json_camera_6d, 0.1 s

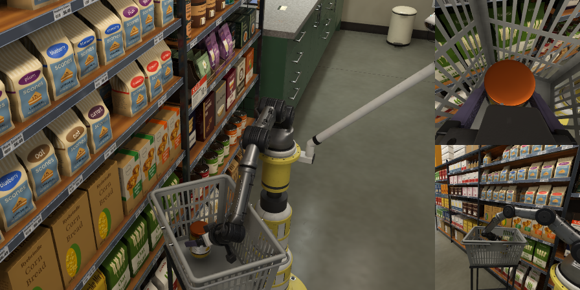R -64 315 1668, -46 24 86, 80 -31 52, 73. Camera 1899, 1 -85 -53
{"arm": {"position": [-0.064, 0.315, 1.668], "rotation": [-0.390, -0.920, 0.047, 0.798, -0.312, 0.516], "gripper": 0.073}}

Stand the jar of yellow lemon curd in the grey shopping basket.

{"arm": {"position": [-0.063, 0.328, 1.675], "rotation": [-0.391, -0.919, 0.048, 0.797, -0.312, 0.518], "gripper": 0.063}}
